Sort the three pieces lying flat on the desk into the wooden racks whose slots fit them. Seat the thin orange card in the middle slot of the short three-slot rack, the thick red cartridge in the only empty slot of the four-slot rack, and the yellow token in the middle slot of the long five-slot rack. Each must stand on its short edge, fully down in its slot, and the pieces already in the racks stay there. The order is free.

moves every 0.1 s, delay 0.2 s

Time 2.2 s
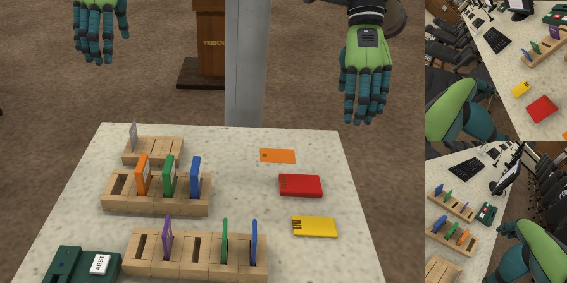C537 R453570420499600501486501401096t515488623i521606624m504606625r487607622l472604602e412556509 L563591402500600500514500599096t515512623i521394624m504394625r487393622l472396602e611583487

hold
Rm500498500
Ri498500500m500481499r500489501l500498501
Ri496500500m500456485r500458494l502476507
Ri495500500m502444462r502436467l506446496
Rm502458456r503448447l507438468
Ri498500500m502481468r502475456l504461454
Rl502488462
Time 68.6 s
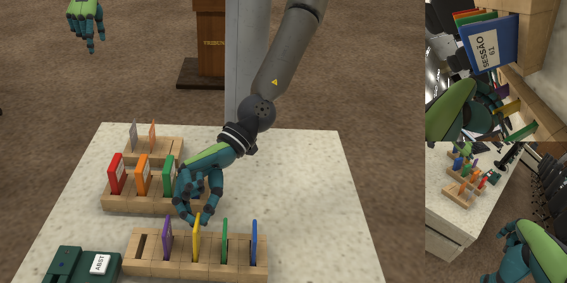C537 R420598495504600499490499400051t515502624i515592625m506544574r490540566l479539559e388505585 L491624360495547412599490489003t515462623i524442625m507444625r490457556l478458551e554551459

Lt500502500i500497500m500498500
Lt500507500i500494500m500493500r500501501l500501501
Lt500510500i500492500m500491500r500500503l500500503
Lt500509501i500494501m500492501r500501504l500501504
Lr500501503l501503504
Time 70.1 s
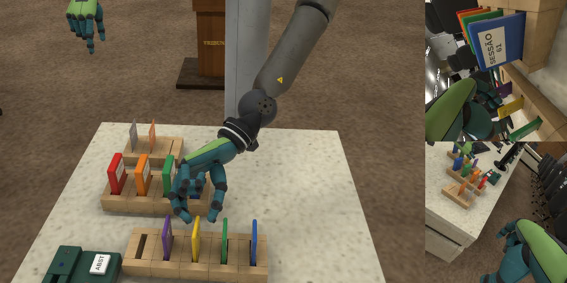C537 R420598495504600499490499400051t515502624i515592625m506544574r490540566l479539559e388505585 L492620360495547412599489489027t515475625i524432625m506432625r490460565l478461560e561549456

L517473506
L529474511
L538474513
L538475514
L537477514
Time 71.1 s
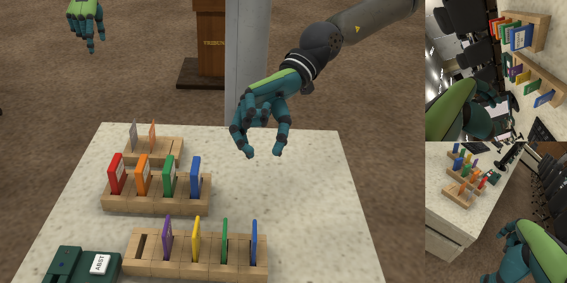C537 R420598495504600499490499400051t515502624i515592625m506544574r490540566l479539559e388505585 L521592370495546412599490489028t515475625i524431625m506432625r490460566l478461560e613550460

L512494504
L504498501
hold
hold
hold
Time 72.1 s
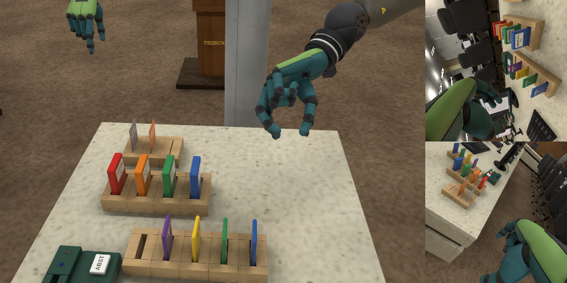C537 R420598495504600499490499400051t515502624i515592625m506544574r490540566l479539559e388505585 L530586374495547412599490489028t515475625i524431625m506432625r490460566l478461560e622546463

hold
hold
hold
hold
hold
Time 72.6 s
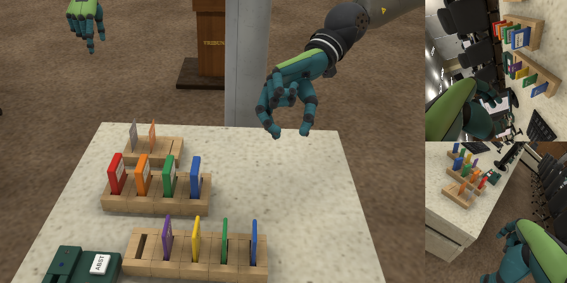C537 R420598495504600499490499400051t515502624i515592625m506544574r490540566l479539559e388505585 L530586374495547412599490489028t515475625i524431625m506432625r490460566l478461560e622546463

done
